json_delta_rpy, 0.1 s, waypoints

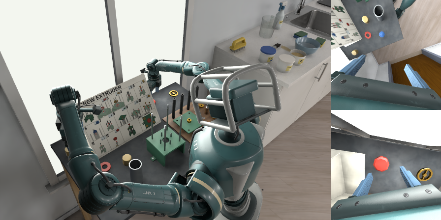R 597 -419 59, 0 0 -100, 5 -100 0, 76. L 470 272 383, 1 -1 -100, -56 83 -1, 110. Base. Camera -74 643 1090, 35 -64 -68, -87 -50 2

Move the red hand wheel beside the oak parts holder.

{"right": {"position": {"x": 14.8, "y": 17.8, "z": -32.6}, "rotation": {"roll": -0.1, "pitch": -0.2, "yaw": 0.0}}, "left": {"position": {"x": -0.1, "y": -0.6, "z": 0.1}}, "base": {"forward": 0.2, "left": 0.2, "turn_left": 0.0}}
